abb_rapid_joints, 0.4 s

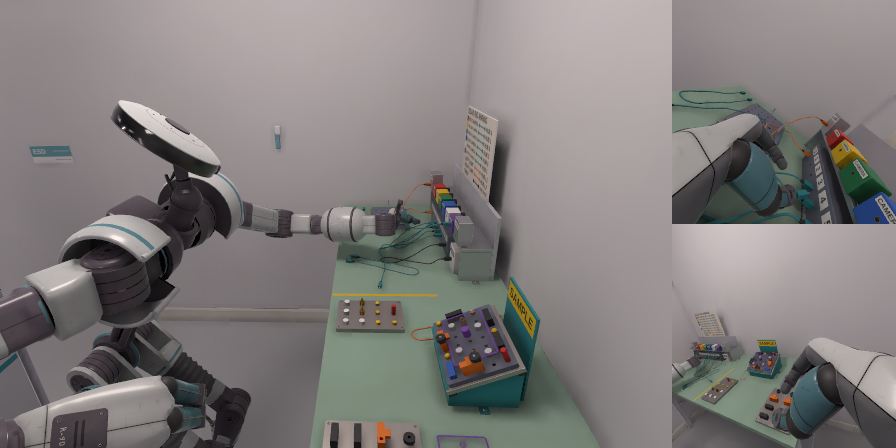R joints 118 117 -68 110 148 -73 -5, 397 -534 407, -6 70 -71, 97 21 13, 13, tips 22 34 153, 23 81 155, 8 54 93. L joints 45 59 -12 95 -10 -85 161, 732 784 102, 79 50 -36, 55 -83 4, 14, tips 21 -34 153, 23 -82 155, 9 -55 93. Torso joints 391. Base. Camera 653 -847 786, -15 91 -40, 99 14 -4
T_ROB_R: MoveAbsJ [118.5,117.5,-68.4,110.3,148.5,-73.0,-4.5], vmax, fine, tool0;
T_ROB_R: g_MoveTo 13.0;
T_ROB_R: Set_thumb [21.6,34.5,153.3];
T_ROB_R: Set_index [23.3,81.4,154.7];
T_ROB_R: Set_middle [8.5,54.3,92.9];
T_ROB_L: MoveAbsJ [45.0,59.3,-12.3,94.6,-10.2,-84.6,160.8], vmax, fine, tool0;
T_ROB_L: g_MoveTo 13.5;
T_ROB_L: Set_thumb [21.0,-34.5,152.7];
T_ROB_L: Set_index [23.2,-82.2,154.8];
T_ROB_L: Set_middle [8.8,-54.6,93.1];
Set_torso [391.3];
Set_base [0.0,0.0,0.0];

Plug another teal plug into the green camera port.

T_ROB_R: g_MoveTo 13.1;
T_ROB_R: Set_thumb [21.7,34.4,153.3];
T_ROB_R: Set_index [23.2,81.5,154.7];
T_ROB_R: Set_middle [8.4,54.4,92.8];
T_ROB_L: MoveAbsJ [44.6,57.4,-11.5,94.3,-12.8,-85.2,161.1], vmax, fine, tool0;
T_ROB_L: g_MoveTo 13.4;
T_ROB_L: Set_thumb [21.0,-34.7,152.7];
T_ROB_L: Set_index [23.4,-82.5,155.6];
T_ROB_L: Set_middle [8.7,-54.5,93.2];
Set_base [0.1,0.0,0.0];
